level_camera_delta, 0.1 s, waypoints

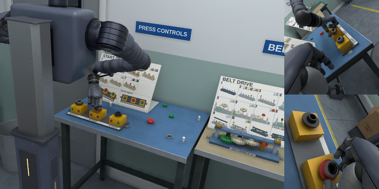R -189 641 1321, 0 100 0, 32 0 -95, 30, tips 16 16 107, 16 78 107, 6 43 74, -10 40 66, -21 40 59. L -525 529 1529, 22 97 -13, -83 26 49, 19, tips 15 -23 125, 15 -70 125, 6 -43 74, -10 -41 66, -22 -39 59. Camera 700, 3 38 93, 100 -8 0

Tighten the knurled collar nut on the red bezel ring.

R500500501500499500501t500499500i500500501m500500499r500500499l500500500 L500500500500500500501t500500500i500501500m500500499r500500499l500500499
